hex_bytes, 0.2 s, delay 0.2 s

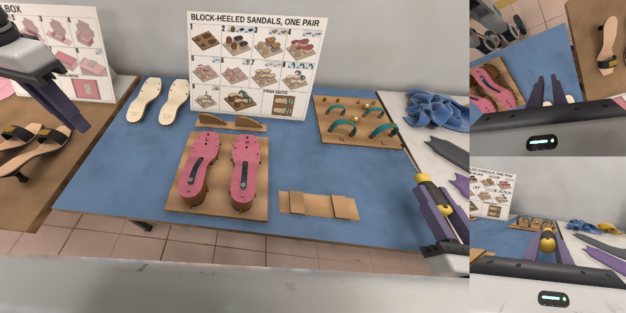R 451 390 172, 12 6 99, 99 -1 -12, 32. L -343 283 285, 0 100 0, -95 0 31, 19. Head 3 55. Camera 463, 0 82 58, 100 0 0

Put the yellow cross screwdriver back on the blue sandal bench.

7A27FD7B2800800800FFB800800800800800800DA1800800
